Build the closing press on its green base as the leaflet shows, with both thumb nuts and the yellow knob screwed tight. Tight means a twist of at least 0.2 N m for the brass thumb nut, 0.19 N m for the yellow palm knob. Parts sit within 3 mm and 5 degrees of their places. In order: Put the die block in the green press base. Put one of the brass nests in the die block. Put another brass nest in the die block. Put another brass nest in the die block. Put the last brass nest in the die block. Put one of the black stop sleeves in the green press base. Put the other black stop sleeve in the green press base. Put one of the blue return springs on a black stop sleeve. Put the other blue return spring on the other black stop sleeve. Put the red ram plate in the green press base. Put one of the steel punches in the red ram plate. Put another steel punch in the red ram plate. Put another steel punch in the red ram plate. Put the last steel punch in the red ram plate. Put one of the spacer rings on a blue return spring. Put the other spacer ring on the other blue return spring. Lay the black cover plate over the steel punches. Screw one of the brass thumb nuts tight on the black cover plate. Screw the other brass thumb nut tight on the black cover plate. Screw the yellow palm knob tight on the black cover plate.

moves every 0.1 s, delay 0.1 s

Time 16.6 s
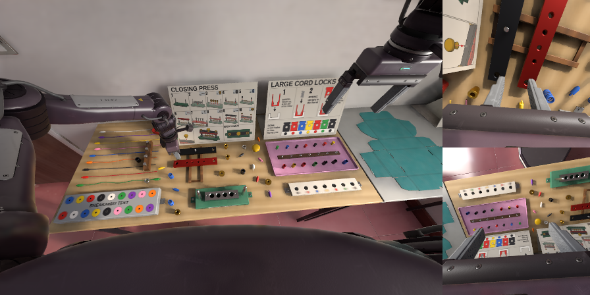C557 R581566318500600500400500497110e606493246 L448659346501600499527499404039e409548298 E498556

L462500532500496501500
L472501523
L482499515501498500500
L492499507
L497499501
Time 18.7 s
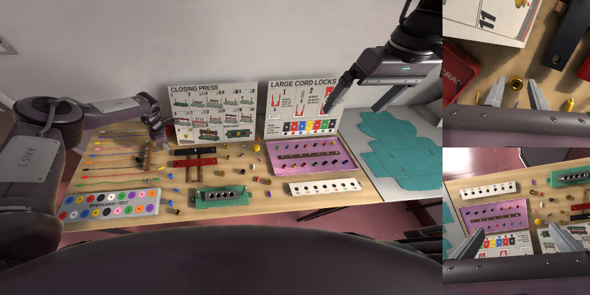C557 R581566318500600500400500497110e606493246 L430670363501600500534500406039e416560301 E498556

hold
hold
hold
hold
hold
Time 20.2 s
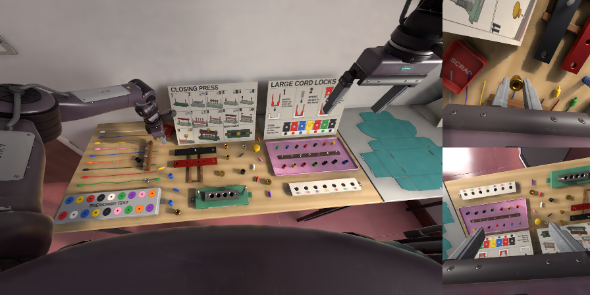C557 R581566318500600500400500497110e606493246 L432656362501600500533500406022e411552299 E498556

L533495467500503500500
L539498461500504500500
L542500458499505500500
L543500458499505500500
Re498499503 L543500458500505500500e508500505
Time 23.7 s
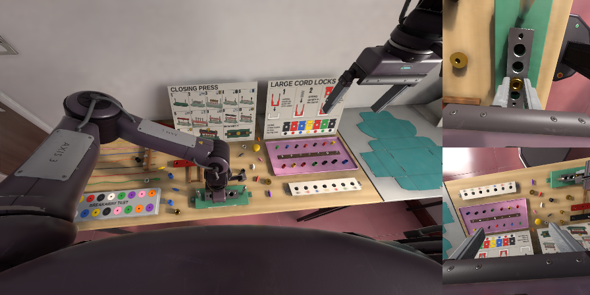C557 R581566319500600500400500497110e605493246 L499665297500600500508500400022e435561307 E498556

hold
hold
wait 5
L498500499
hold
hold
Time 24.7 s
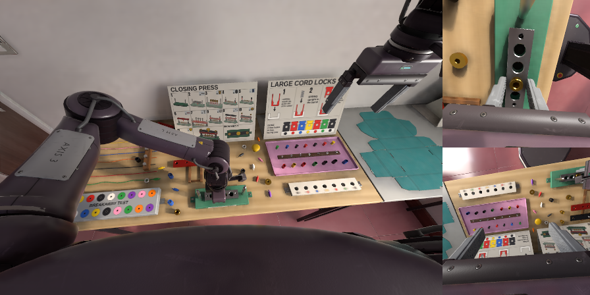C557 R581566319500600500400500497110e605493246 L499665297500600500508500400035e435561307 E498556

L499499499
hold
L499497499
L498489499
L494481499
L484482498
L472489495500500500504
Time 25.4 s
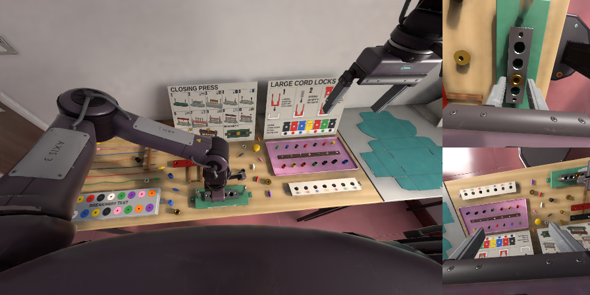C557 R581566319500600500400500497110e605493246 L498661297500600500508500400035e433558307 E498556

L457495495
L446500495e450491483
L443502491e450491477
L445502485e449492473
L453501477
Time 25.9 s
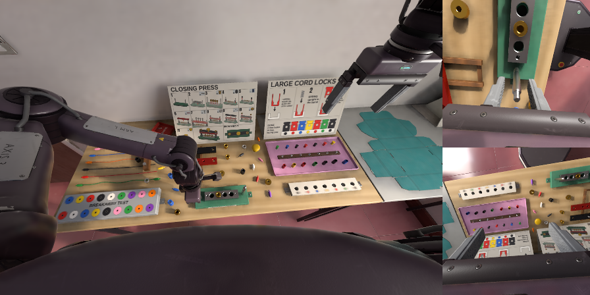C557 R581566319500600500400500497110e606493246 L475658294500600500508500400039e410553299 E498556

L463501471
L476501474e472506477
L487501481e481511482
L494500489
L498500497
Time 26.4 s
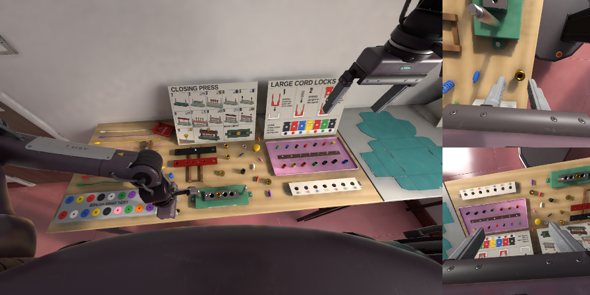C557 R581566319500600500400500497110e606493247 L458659282501600500508500400039e392555285 E498556

hold
hold
hold
hold
L500511497
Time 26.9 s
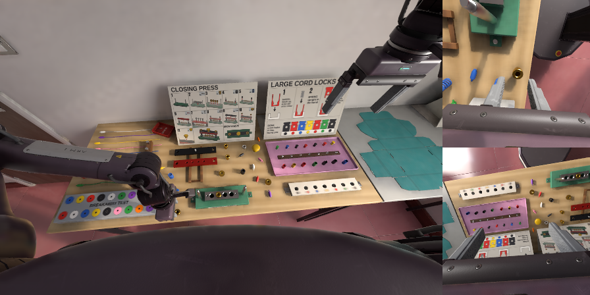C557 R581566319500600500400500497110e606493246 L457659282500600500508500400039e391556284 E498556

L500523497
L500526498
L500521499
L499512498
Le499505497
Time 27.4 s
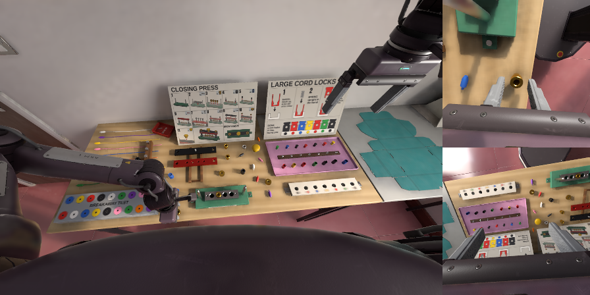C557 R581566319500600500400500497110e606493247 L457669281500600500508500400039e393562285 E498556

hold
L500499499500500500461
hold
hold
hold
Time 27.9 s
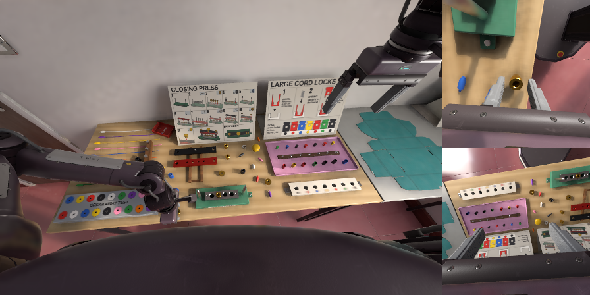C557 R581566319500600500400500497110e606493247 L457670281500600500508500400039e393563285 E498556

hold
hold
hold
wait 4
L501500499
hold
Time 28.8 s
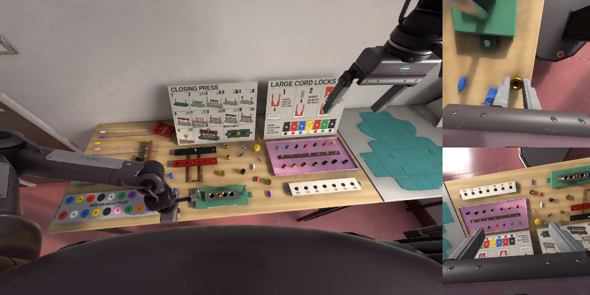C557 R581566319500600500400500497110e606493247 L457670281500600500508500400021e393563285 E498556

hold
hold
L500488499
L500476500
L501466500
L505463500
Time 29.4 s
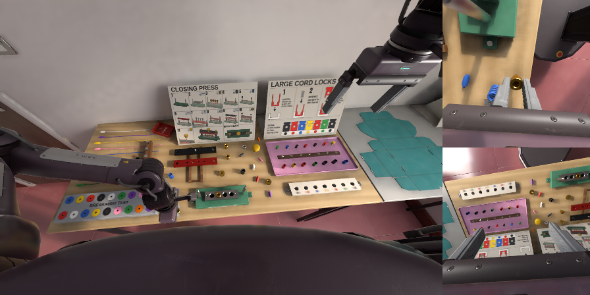C557 R581566319500600500400500497110e606493246 L458665281500600500508500400021e392560284 E498556

L518470501
L531480503e533492530
L545486505e548497538
L553489507e558494538
L551495512e558489531
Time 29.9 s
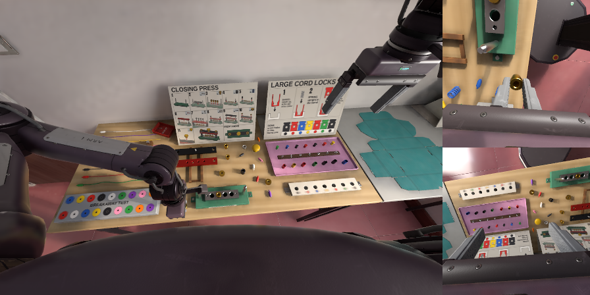C557 R581566319500600500400500497110e606493247 L471651283500600500508500400021e404555295 E498556

L544502519e546494520
L532511525e529504511
L520518527
L509521519
L503518508
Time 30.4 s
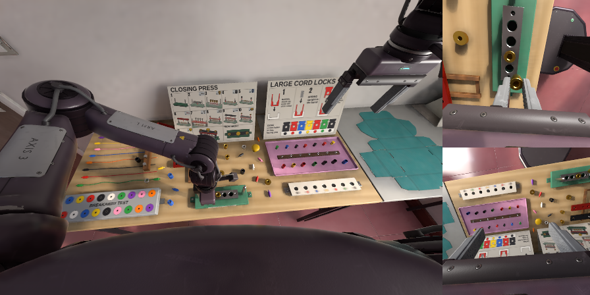C557 R580566319500600500400500497110e605493246 L491655294500600499508499400021e426555306 E498556

L500510502
L499503499
hold
hold
hold
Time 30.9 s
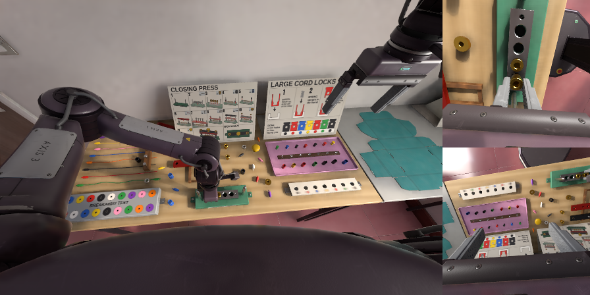C557 R581566319500600500400500497110e606493246 L493660296500600500508500400021e427558306 E498556

hold
hold
L498499500
hold
L499499499
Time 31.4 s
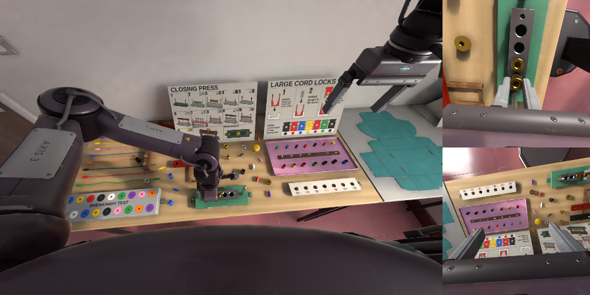C557 R581566319500600500400500497110e606493246 L492660297500600500508500400021e427558306 E498556

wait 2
L499500499
L499501498
L499503498
L499504499
L499504499
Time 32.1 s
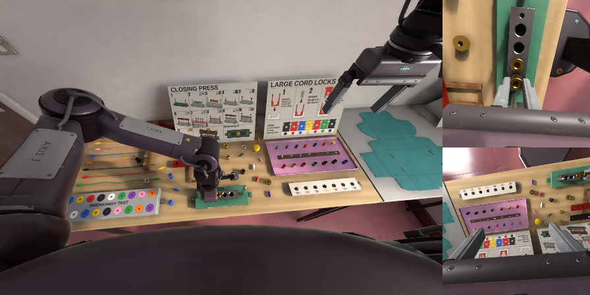C557 R581566319500600500400500497110e606493246 L492661296500600500508500400021e427558306 E498556

L499504499
L499504499
L499504499
L499504499
L499504499
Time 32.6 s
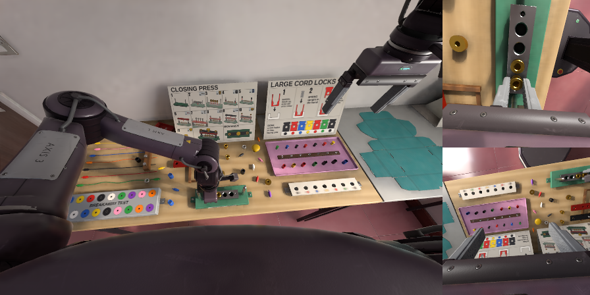C557 R581566319500600500400500497110e606493246 L492664296500600500508500400021e427560305 E498556

L499504499
L499503499
L499501499501500500514
hold
hold
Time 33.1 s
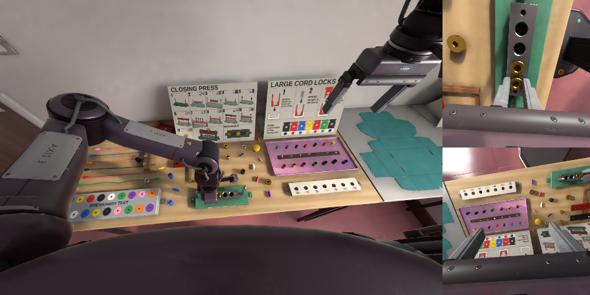C557 R581566319500600500400500497110e606493246 L492665296500600500508500400021e428561305 E498556

hold
hold
hold
hold
hold
L499488501
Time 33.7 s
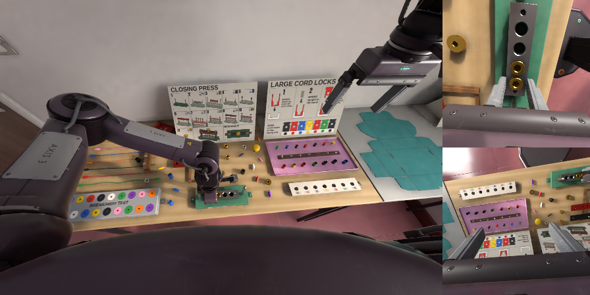C557 R581566319500600500400500497110e606493246 L492665296500600500508500400035e428561305 E498556

L497479505
L490481518e487482499
L482489531499500500506e483486496
L472496543e478487494
L463500547
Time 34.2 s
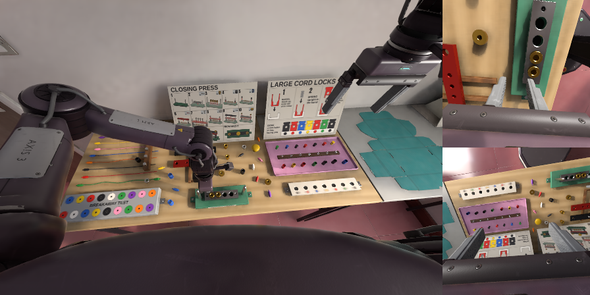C557 R581566319500600500400500497110e605493247 L488658304500600500508500400035e423555305 E498556

L456501545
L450500540501499500496
L445501531
L442501525e473493484
L439501520500500500507e472492482
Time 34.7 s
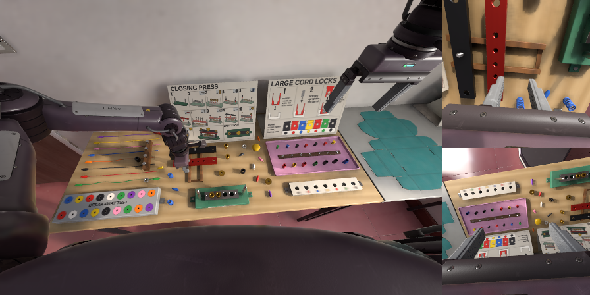C557 R581565318500600500400500497110e605493246 L464657327500600500509500400041e408550298 E498556

L438501516e474494481
L437501512e475496480
L437500511501500500500e478498480
L437501510e479506480
L437501510
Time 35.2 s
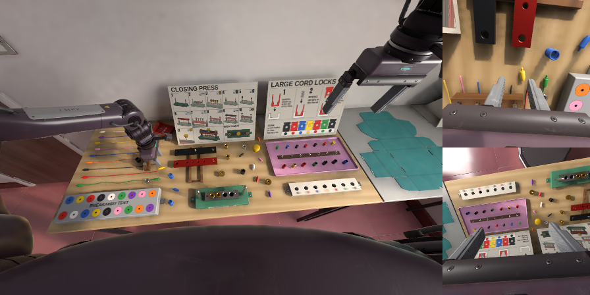C557 R581566318500600500400500497110e606493246 L430659336500600500509500400038e393548286 E498556

L440501510
L447500512
L460500510e499508499
L474500507
L487499503
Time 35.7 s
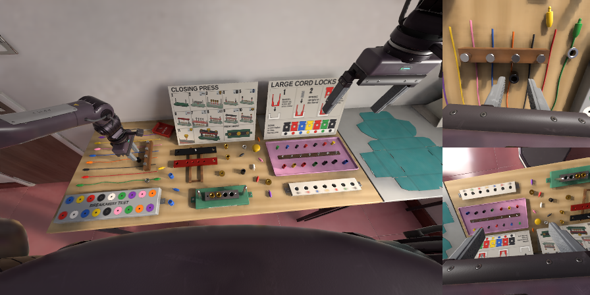C557 R581566319500600500400500497110e606493246 L399660343501600500509500400038e388551280 E498556

hold
hold
hold
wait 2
L502500499
hold
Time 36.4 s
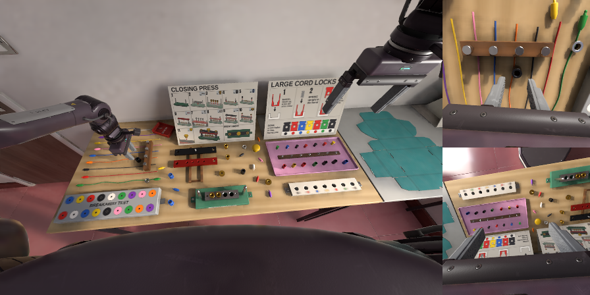C557 R581566318500600500400500497110e606493246 L397660344500600500509500400038e388551280 E498556

L502499499
hold
hold
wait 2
R502499499
R504500499501500501500
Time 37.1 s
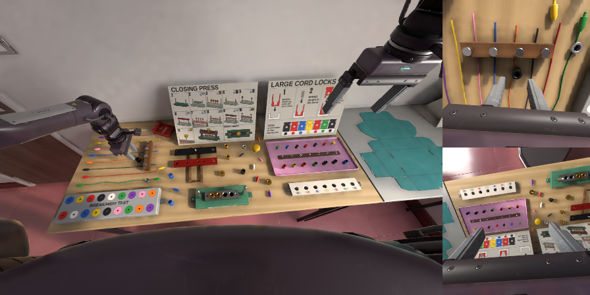C557 R581566318500600500400500497110e606493246 L397660344500600500509500400038e388552280 E498556

R506500498502500502500
R508501498503500502500
R510501499504500502500
R511502499504500502500
R512503499505499503500
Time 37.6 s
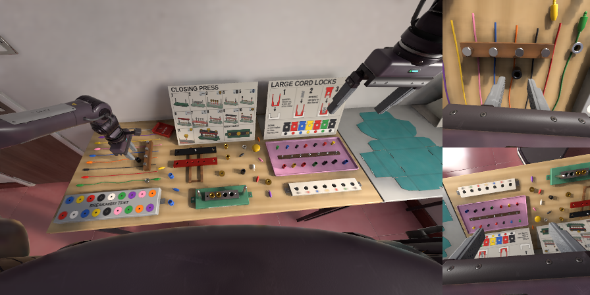C557 R584566319497600503400497497110e610496243 L397660344500600500509500400038e388552280 E498556

R512504499506499504500
R512506500506499504500e519521492
R511508500506498504500e519524493
R509510501507497504500e519527492
R506511502508496505500e519530493 L500499499
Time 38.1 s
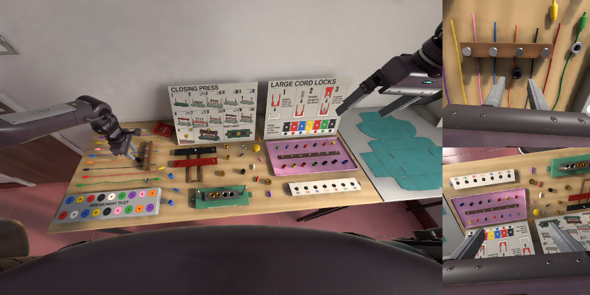C557 R590570319489598514401490494110e620507237 L397660344500600500509500400038e388552280 E498556

R502512504508496505500e518532495
R497513506508495505500e517535499
R492514507509493505500e515538502
R487514510509492506500e514540504
R480515512509491506500e511541511
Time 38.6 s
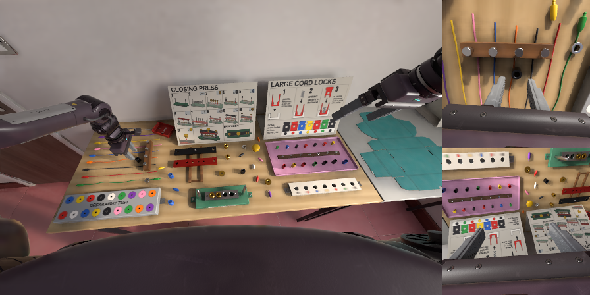C557 R590577323478593528403482482110e630526234 L397660344500600500509500400038e388552281 E498556

R474515513509490506500e508544517
R468516515508489508500e505544522
R462518516506487509500e501544525
R456520515504486510500e496543531
R450522515501486511500e492538537
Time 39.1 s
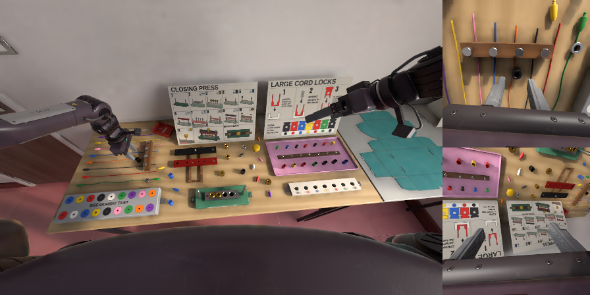C557 R574586332458584535412473460110e633550244 L397660344500600500509500400038e388552281 E498556

R447525513499485511500e487534542
R445525510498484509500e483529543
R443526506497484508500e480523542
R442526503498484506500e478516542
R442526499498483503500e475510542
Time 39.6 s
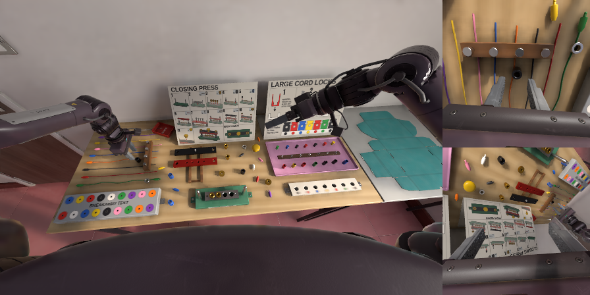C557 R548598338437575519432459440110e626566265 L397660344500600500509500400038e388552280 E498556

R443526495499483501500e472506542
R447526492500483499500e470502540
R451526490501483496500e467496540
R457527489502483494500e466492537
R463528489503483493500e465489534
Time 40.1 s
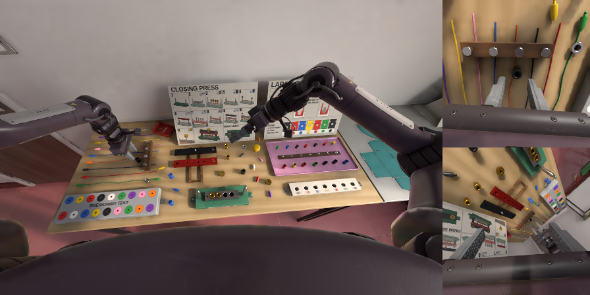C557 R515615336434575493458456421110e611569286 L397660344500600500509500400038e388551280 E498556

R471528490504484492500e465486531
R478527492505485490500e465484527
R485526494505485489500e464481524
R492525498506486489500e465480521
R498523502507487489500e467480517
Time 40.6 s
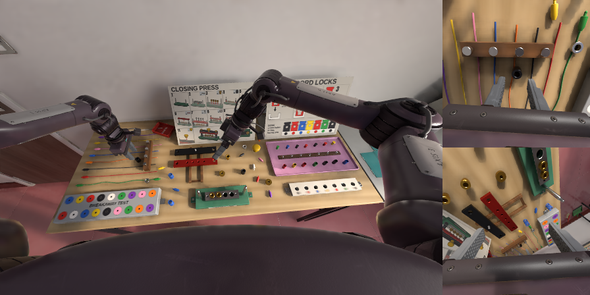C557 R499630332452586480479467408110e593560302 L397660343500600500509500400038e388551280 E498556

R503521505508488488500e468480513
R507517508508489488500e469481512
R510514511508490489500e473482509
R512511513508491489500e473483506
R512507514508492490500e474484504
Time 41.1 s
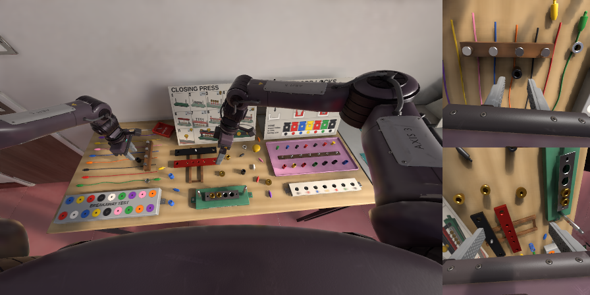C557 R501642336476596485495483402110e578550309 L397660343500600500509500400038e388551280 E498556

R512504515507493491500e476487503
R513503514507494492500e481490502
R512501513506495493500e483489501
R510500511505496494500e483492501
R508499509504497495500e488493500
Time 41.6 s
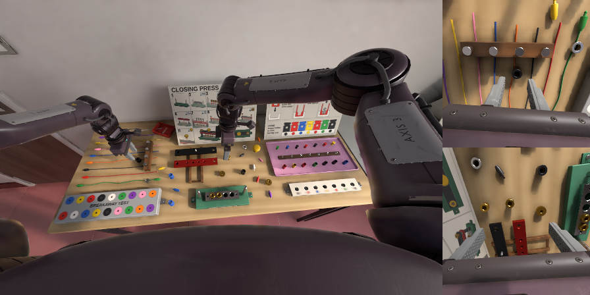C557 R507645344494600495506496400110e568542310 L397661343500600500509500400038e388552280 E498556

R506498506503498497500
R504499503502499498500
hold
hold
hold
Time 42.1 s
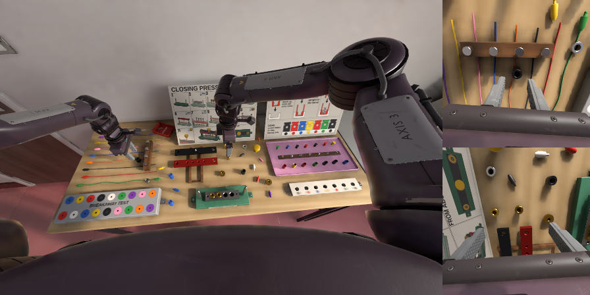C557 R509644348500600500509500400110e564539310 L397660343500600500509500400038e388551280 E498556

hold
R502499498
hold
R502499498
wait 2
R501507507500500500460
